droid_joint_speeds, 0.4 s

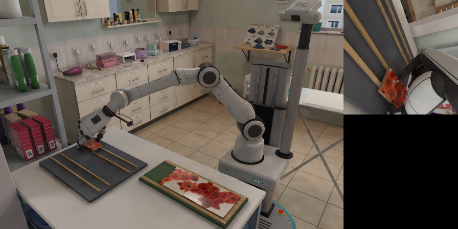R joints 50 34 75 11 28 -77, 586 -619 33, -4 -55 -84, 100 -8 0, 51, tips 20 16 177, 21 117 178, 9 61 105, -14 57 93, -30 56 85. Torso joints 359. Base. Camera 1244 387 686, -73 -55 -41, -59 81 -2

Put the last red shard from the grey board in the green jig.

[0.00, 0.00, 0.00, 0.00, 0.00, 0.00, 0.75, 0.001, 0.021, 0.000, 0.002, -0.042, 0.000, 0.000, 0.000, 0.000, 0.000, 0.000, 0.000, 0.000, 0.000, 0.000, 0.000, 0.000, 0.000, 0.000]
